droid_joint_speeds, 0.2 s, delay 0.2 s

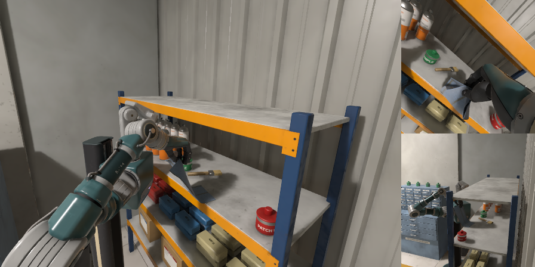R joints 137 76 -76 132 129 -64 17, 289 -90 1216, 21 32 -93, 51 77 38, 0, tips 15 37 126, 22 52 126, 4 52 127, -12 47 122, -28 49 109. Torso joints 599. Camera 427 -751 1490, -9 97 -24, 99 10 3

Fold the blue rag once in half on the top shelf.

[0.01, 0.00, -0.02, 0.01, -0.01, 0.01, 0.01, 1.00, 0.000, 0.000, 0.000, 0.000, 0.000, 0.000, 0.000, 0.000, 0.000, 0.000, 0.000, 0.000, 0.000, 0.000, 0.000, 0.100]
